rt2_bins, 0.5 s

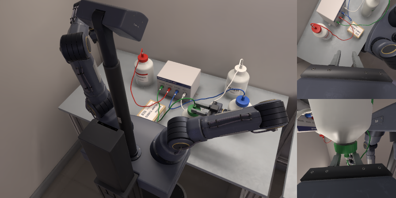R 310 -176 227, -1 100 -3, -100 -1 0, 36. L 310 305 454, 13 -29 -95, -91 -42 0, 36. Base. Camera -481 -414 1176, 57 37 -73, 47 -88 -7

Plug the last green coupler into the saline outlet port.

0 128 89 141 128 128 128 172 128 128 128 128 128 128 171 128 128 128
